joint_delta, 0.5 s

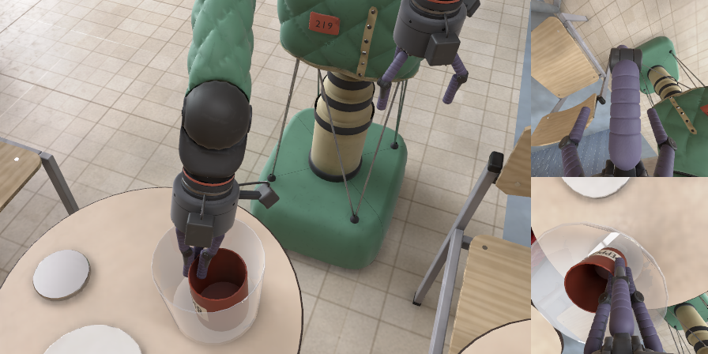R joints -10 79 6 33 -33 51 36, 794 -37 813, 31 -6 -95, -17 -98 0, 8. L joints -5 20 12 111 -30 43 29, 466 165 937, 0 0 -100, 0 -100 0, 102. Torso joints 205. Camera 1075 174 1436, -58 -23 -78, -37 93 1

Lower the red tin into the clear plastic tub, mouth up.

R501501503500493492505515
